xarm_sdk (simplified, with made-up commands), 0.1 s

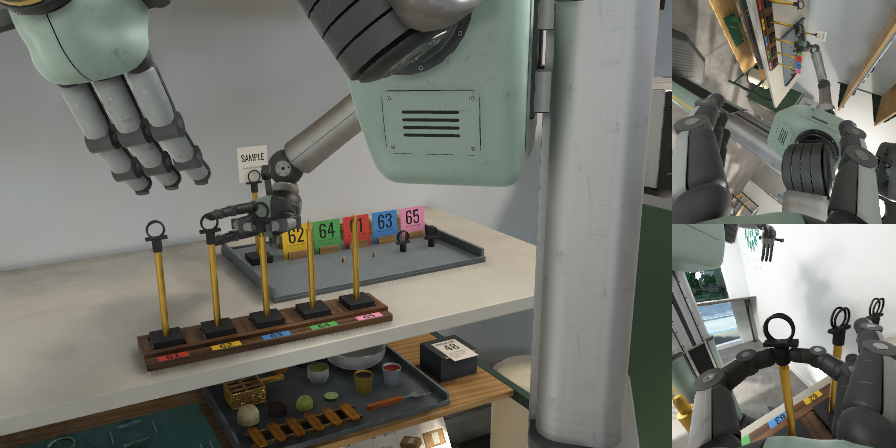R 419 -234 201, -22 97 8, 97 22 -2, 11, tips 0 -17 129, 23 83 143, 0 12 130, -23 83 143. L 206 366 495, 11 -87 -47, 24 -44 87, 126, tips 0 76 145, 23 -74 147, 0 -74 147, -23 -74 147. Base. Camera -89 827 527, 32 -91 -27, -95 -32 -3
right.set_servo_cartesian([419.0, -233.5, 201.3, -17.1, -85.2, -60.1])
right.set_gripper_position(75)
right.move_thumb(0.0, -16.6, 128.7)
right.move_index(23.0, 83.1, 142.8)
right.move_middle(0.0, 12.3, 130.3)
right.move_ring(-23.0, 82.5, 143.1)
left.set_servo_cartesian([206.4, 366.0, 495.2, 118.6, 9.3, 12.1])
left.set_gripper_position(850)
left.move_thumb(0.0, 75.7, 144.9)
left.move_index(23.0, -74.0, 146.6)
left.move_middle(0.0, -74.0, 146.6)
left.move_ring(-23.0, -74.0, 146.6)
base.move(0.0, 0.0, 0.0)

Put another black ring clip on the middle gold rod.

right.set_servo_cartesian([419.1, -233.3, 198.6, -17.8, -85.2, -59.4])
right.set_gripper_position(0)
right.move_thumb(0.0, -13.6, 127.2)
right.move_index(23.0, 82.8, 142.9)
right.move_middle(0.0, 8.6, 128.4)
right.move_ring(-23.0, 82.5, 143.2)
left.set_servo_cartesian([206.4, 366.2, 495.1, 118.6, 9.3, 12.1])
left.move_index(23.0, -74.1, 146.5)
left.move_middle(0.0, -74.1, 146.5)
left.move_ring(-23.0, -74.1, 146.5)
base.move(0.0, -0.1, 0.0)
